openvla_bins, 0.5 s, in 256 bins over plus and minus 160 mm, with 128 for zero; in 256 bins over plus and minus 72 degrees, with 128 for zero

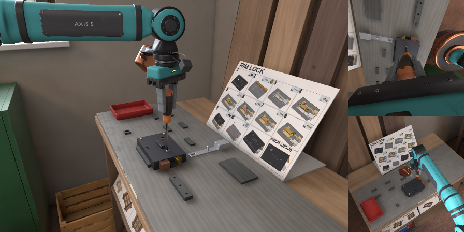R -19 -29 727, 1 92 40, -65 31 -69, 33. Camera 478, 0 -91 -41

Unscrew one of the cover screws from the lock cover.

129 127 129 128 77 105 54
